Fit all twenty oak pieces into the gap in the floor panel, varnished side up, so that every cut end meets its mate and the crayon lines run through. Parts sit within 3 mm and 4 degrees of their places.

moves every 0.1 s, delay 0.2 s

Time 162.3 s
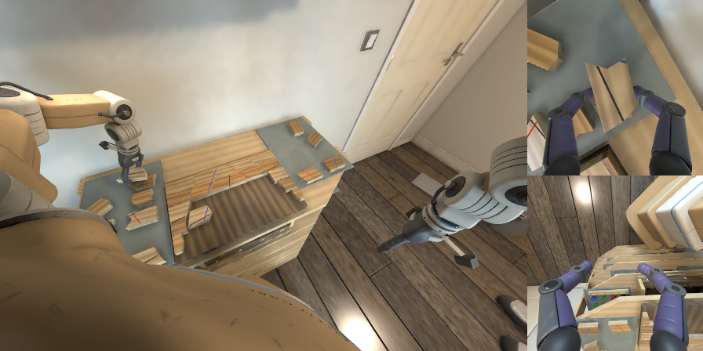C551 R588617290500600500406500466068t500457646i500542646e615516254 L371633363458591504507499600052t500533646i500464646e389541317

L559498485498506500500e529488523
L558497484498506500500e536488525
L558497484499505500500e539490524
L558496484499505500500e543490523
Re499500501 L556495486499505500500e548490520
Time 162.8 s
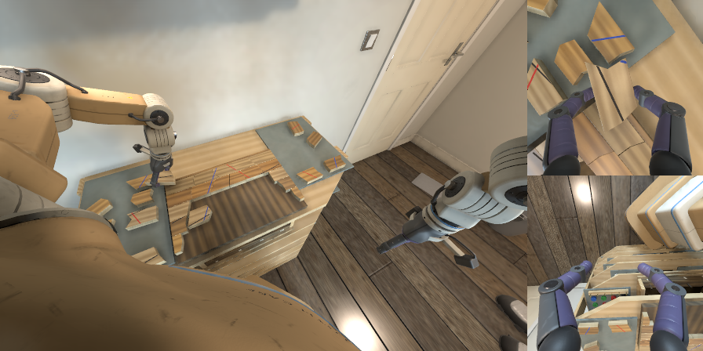C551 R588617290500600500406500466068t500457646i500542646e614516254 L405632357459591509519499598052t500533646i500464646e400537326

Re499500501 L557495487499505500500e553489517
L557496487499505500500e557490513
L557497487499506500500e556492509
L556497487499506500500e556495504
L555497487499505499500e555494499
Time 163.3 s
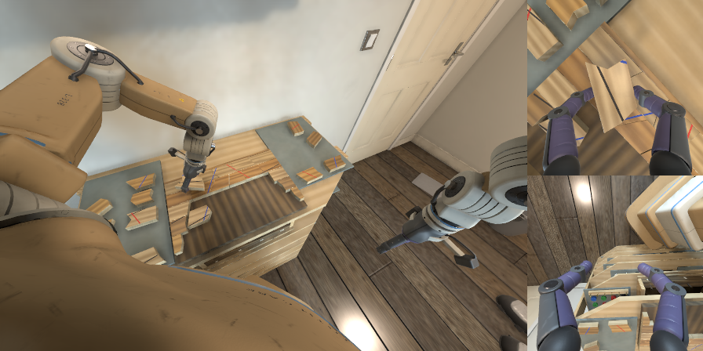C551 R588617290500600500406500466068t500457646i500542646e614516254 L436629350460591513529499596052t500533646i500464646e426531336

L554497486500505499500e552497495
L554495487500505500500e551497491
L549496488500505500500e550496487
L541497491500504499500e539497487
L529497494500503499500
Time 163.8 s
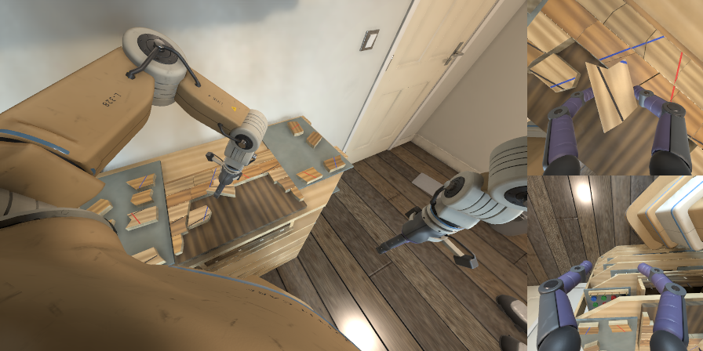C551 R588617290500600500406500466068t500457646i500542646e614516254 L466629344462591516539500592052t500533646i500464646e455529335

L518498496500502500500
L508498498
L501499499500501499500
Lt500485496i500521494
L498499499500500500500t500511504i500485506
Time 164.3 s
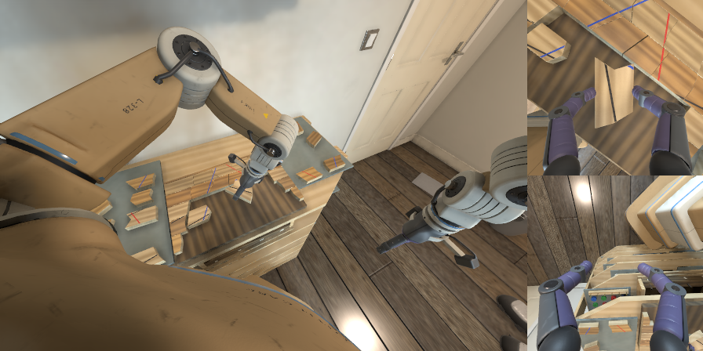C551 R588617290500600500406500466068t500457646i500542646e613516254 L480628342462591518543500590034t500526644i500474644e468528330

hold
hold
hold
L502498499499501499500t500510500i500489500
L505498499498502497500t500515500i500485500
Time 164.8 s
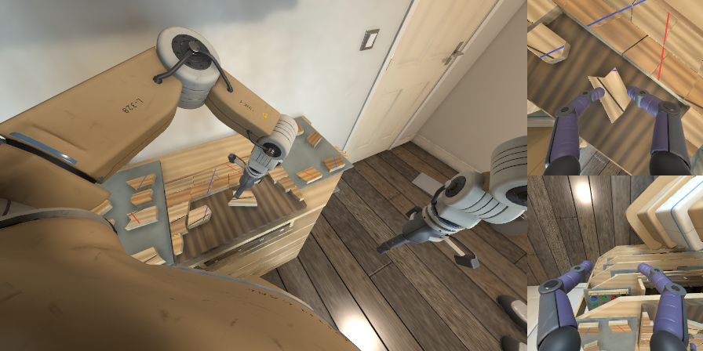C551 R588617290500600500406500466068t500457646i500542646e613516254 L480628342463591518543500590036t500527646i500475646e468528330

L509497498498502494500
L513497497496504492500
L517497496494505490500
L519497496493506488500
L520496496493506487500
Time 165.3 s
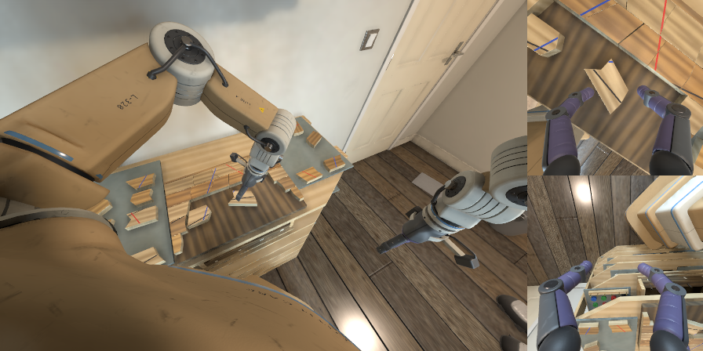C551 R588617290500600500406500466068t500457646i500542646e613516254 L484628341471594516547500588066t500542646i500459646e465526331

L520496496493506488500
L520496497493506489500
L517497498494505491500
L512498498496503493500
L507498498497502495500
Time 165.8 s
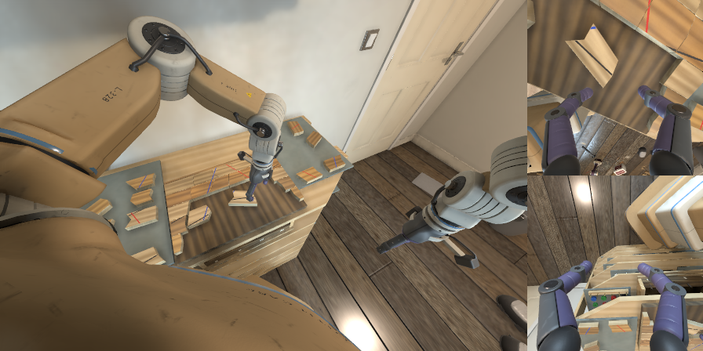C551 R588617290500600500406500466068t500457646i500542646e614516254 L496627339493600505557500582067t500543646i500458646e458525333

hold
hold
L499499498
hold
hold
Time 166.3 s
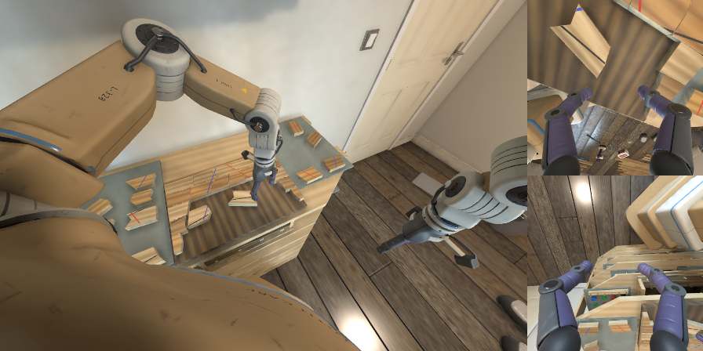C551 R588617290500600500406500466068t500457646i500542646e614516254 L500626339500600501559500580067t500543646i500458646e455526334

hold
L498500499
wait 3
B501499502
B504495511
B507488525
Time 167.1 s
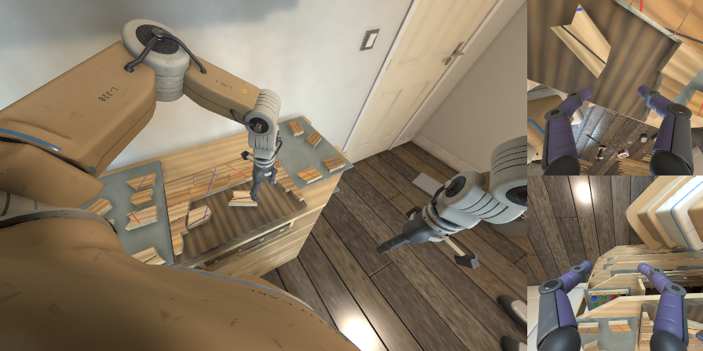C551 R588617290500600500406500466068t500457646i500542646e614516254 L500627339500600501559500580067t500543646i500458646e455526334

B511482538
B515478549
B519474558
L499499499 B522470566
B523468571
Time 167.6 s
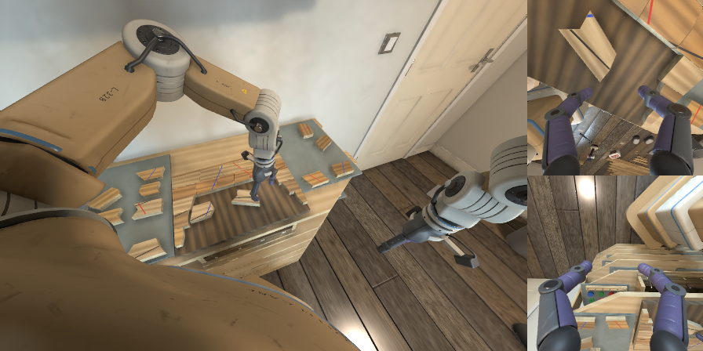C551 R588617290500600500406500466068t500457646i500542646e614516254 L500627339500600501559500580067t500543646i500458646e456526335

B524466576
B524466577
B524467575
B523469570
B521471563
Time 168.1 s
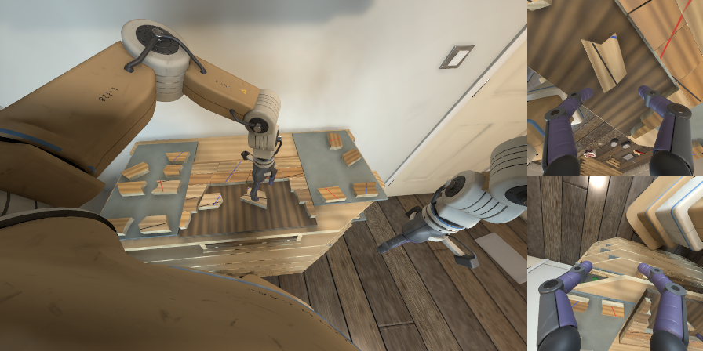C551 R588617290500600500406500466068t500457646i500542646e613516254 L500627339500600501559500580067t500543646i500458646e455526334

B517476553
B514480543
B510486531
B505492519
hold
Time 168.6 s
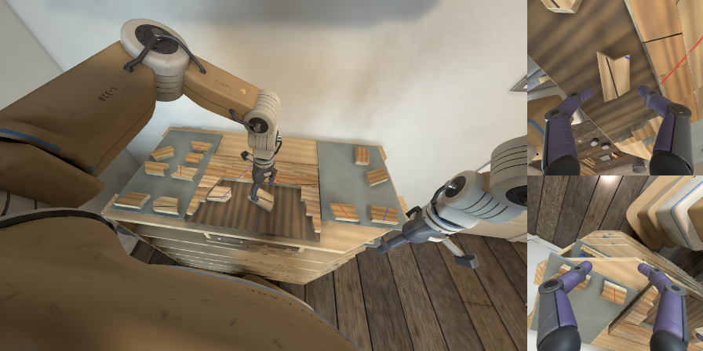C551 R587617290500600500406500466068t500457646i500542646e613516254 L500627339500600501559500580067t500543646i500458646e454526334

hold
hold
hold
L502500500
L504502499500501500500
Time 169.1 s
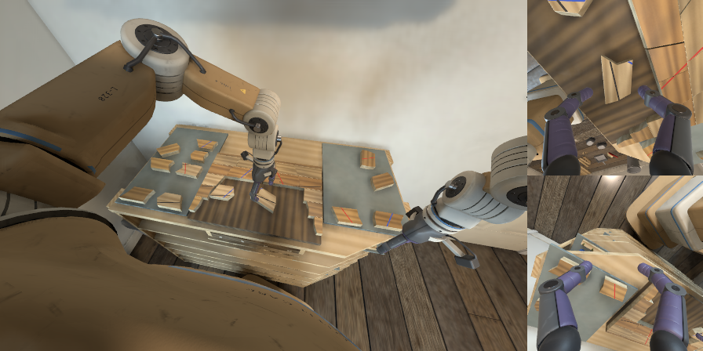C551 R588617290500600500406500466068t500457646i500542646e614516254 L500627339500600501559499580067t500543646i500458646e455526334

L502502499
L500502499
L500501499500500500500
L500499499
hold
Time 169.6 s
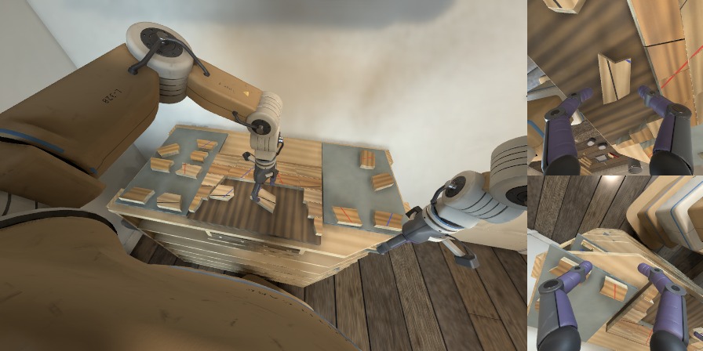C551 R588617290500600500406500466068t500457646i500542646e613516254 L501628339500600500560500580067t500543646i500458646e456527334

hold
L499503499
L500508499
L500514499
L500517498
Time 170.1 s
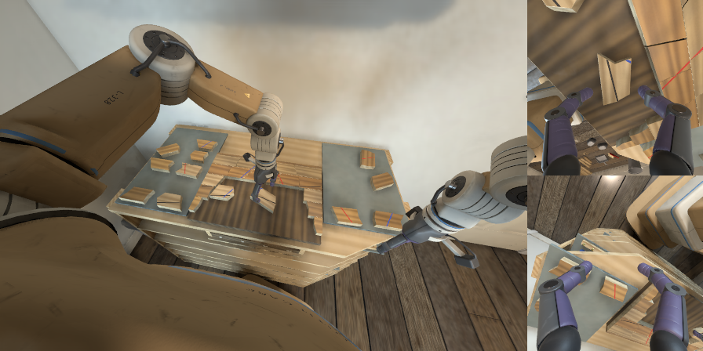C551 R588617290500600500406500466068t500457646i500542646e613516254 L501629339500600500560500580067t500543646i500458646e457528334

L499516498
L499514499
L499511500
L499508500
hold
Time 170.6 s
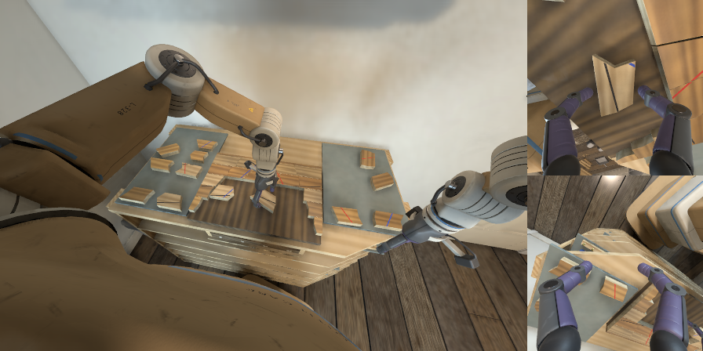C551 R588617290500600500406500466068t500457646i500542646e613516254 L501637339500600500560500580067t500543646i500458646e459534334

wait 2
L500499499
Lt500494500i500506500
Lt500488500i500512500
L499498499t500488500i500512500
Lt500497500i500505500
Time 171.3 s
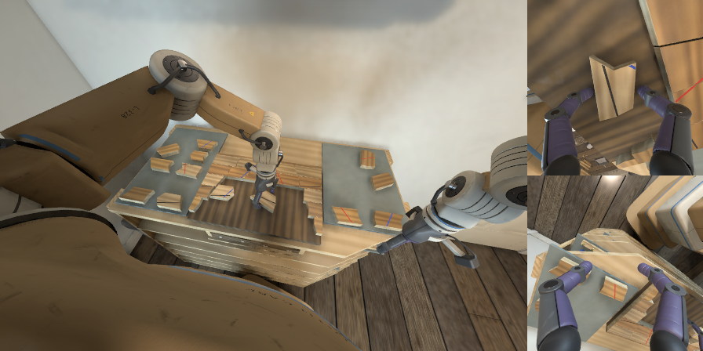C551 R588617290500600500406500466068t500457646i500542646e613516254 L501640339500600500560500580066t500542646i500459646e459536334

Lt500490498i500518496
Lt500480494i500532490
Lt500474492i500538486
hold
Lt500472491i500539485
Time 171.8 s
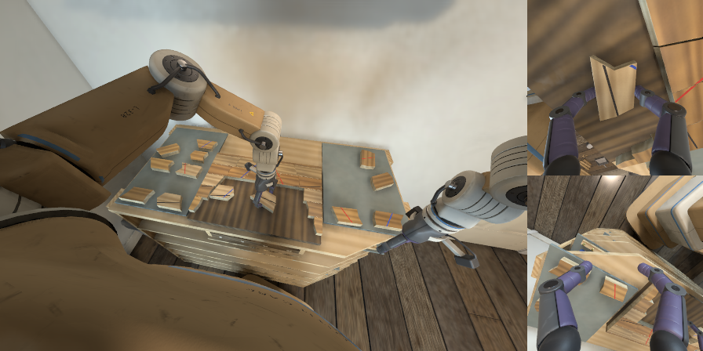C551 R588617290500600500406500466068t500457646i500542646e613516254 L501640339500600500560500580052t500535646i500466646e459536334

hold
L499498499
L499496498
L499495498
L499492499
L499488499
L498483500
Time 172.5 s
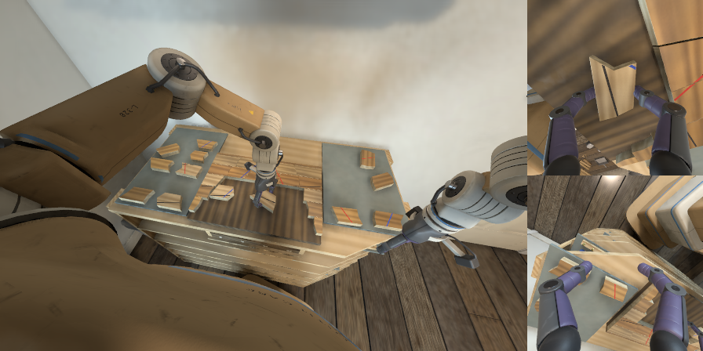C551 R588617290500600500406500466068t500457646i500542646e613516254 L501639339500600500560500580050t500533645i500466646e459535334

L495478501500499500500
L487479501500494500500
L478481503500487500500
L467487505500481500500
L461493506499477500500
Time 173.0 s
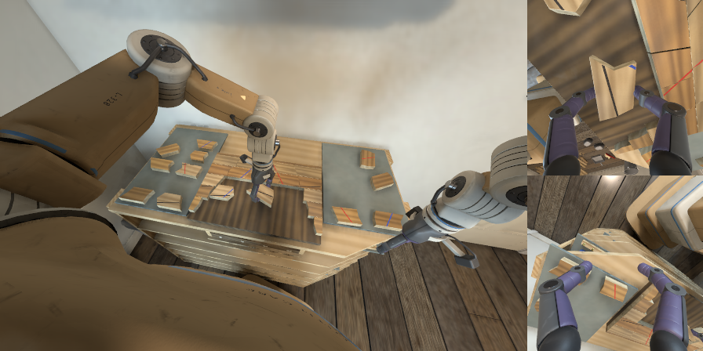C551 R588617290500600500406500466068t500457646i500542646e613516254 L498629340500600501555499584050t500533645i500466646e454529335

L463498506499478500500e469498502
L471501504500483500500e476501501
L482502501500489501500e485503501
L492503500e495503501
L497503499500499501500e500503501
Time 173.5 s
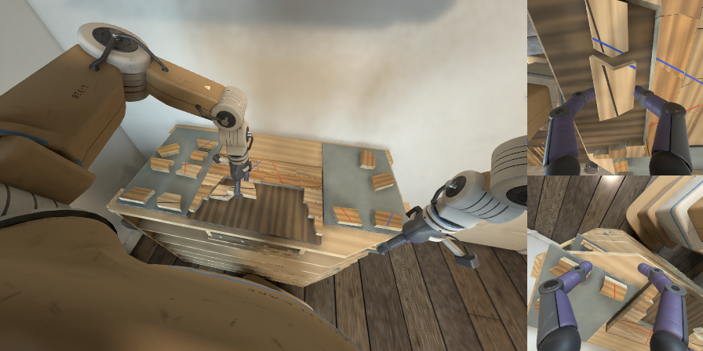C551 R588617290500600500406500466068t500457646i500542646e614516254 L481628343501600500521500598050t500533645i500466646e437528336

L500501499e501502501
L500500498e504501500
L500499498500500500500
hold
L500498499
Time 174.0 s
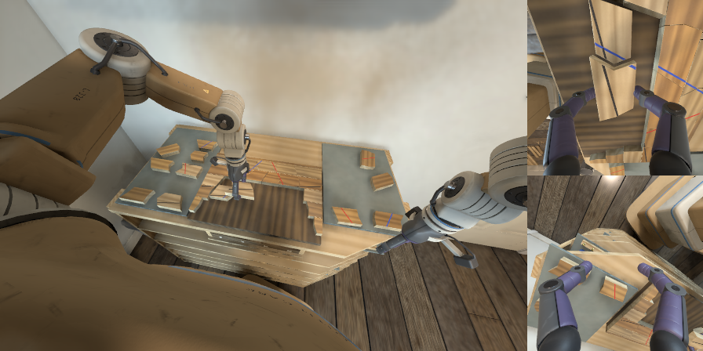C551 R588617290500600500406500466068t500457646i500542646e614516254 L479630343499600500519500598050t500533645i500466646e436529337

L500499499
L500503498
L501507498
L503510497
L504512497500499500500
L503513498
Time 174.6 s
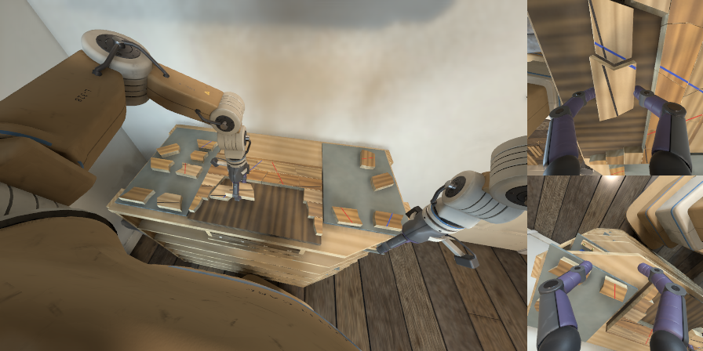C551 R588617290500600500406500466068t500457646i500542646e614516254 L480631342500600500519500598050t500533645i500466646e436530337

L501512498
L499510498
L498508499
L497505499
L497502499
